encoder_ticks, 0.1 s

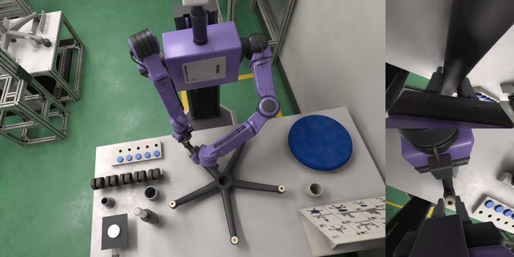R joints 155 -6 18 133 0 -26 -6, 357 -146 114, 0 0 -100, 60 -80 0, 28. L joints 72 5 84 71 -45 -85 -60, 402 -114 27, -45 -33 -83, 59 -80 -1, 36. Torso joints 656. Base. Camera 862 -68 1211, -45 -3 -89, 13 99 -9
3817,1982,2254,3557,2052,1754,1984,28,2873,2109,3004,2852,1538,1077,1363,36,656,0,0,2048

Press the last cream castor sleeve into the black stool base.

3800,1973,2255,3551,2049,1769,1983,0,2871,2110,3005,2853,1536,1078,1358,0,656,0,0,2048
